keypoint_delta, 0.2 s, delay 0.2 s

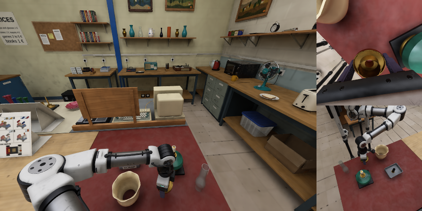R 30 608 294, 0 100 0, 25 -1 97, 77. Base. Camera 1499, 0 49 87, 100 0 0

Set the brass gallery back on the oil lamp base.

R501447505506499508494499491
